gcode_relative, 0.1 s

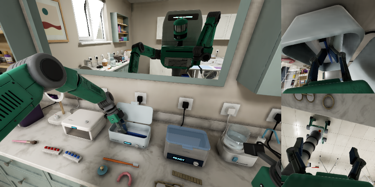R 283 -161 225, 0 0 -100, 0 -100 0, 116. L 627 272 49, 1 -47 -88, 100 2 0, 9. Base. Camera 131 27 546, 87 26 -42, 28 -96 0

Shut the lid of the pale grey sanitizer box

T2 G91 G1 X0.0 Y0.0 Z0.0 A0.0 B0.0 C0.0 S26.0
